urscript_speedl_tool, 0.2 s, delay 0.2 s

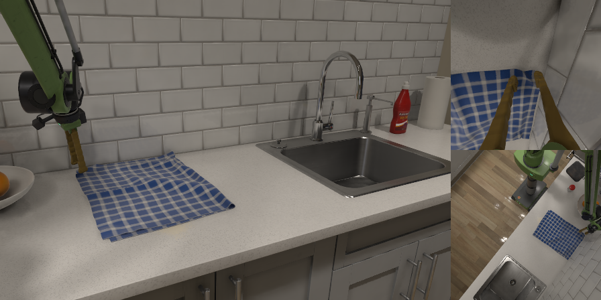R -436 402 1013, -3 96 28, -67 -22 71, 38. Camera 1352, 0 33 94, 100 -1 0

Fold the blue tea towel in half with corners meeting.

speedl(in_tool([-0.038, -0.010, -0.042, 0.04, 0.02, -0.37]), a=5)
rq_move(103)
